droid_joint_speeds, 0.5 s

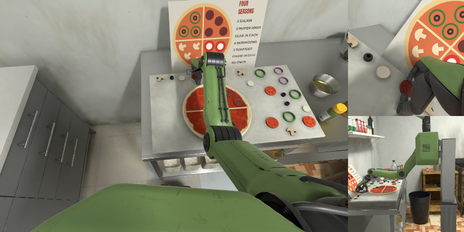R joints 34 -8 66 -64 -12, 661 -61 952, 0 0 -100, 97 24 0, 21, tips 17 21 107, 17 70 108, 6 44 67, -10 40 59. Torso joints 847. Camera 114 4 1583, 47 3 -88, 7 -100 0

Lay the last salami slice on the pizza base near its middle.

[-0.01, 0.00, 0.12, -0.11, 0.00, 0.94, 0.000, 0.000, 0.000, 0.000, 0.000, 0.000, 0.000, 0.002, -0.006, 0.000, 0.002, -0.003, 0.000]
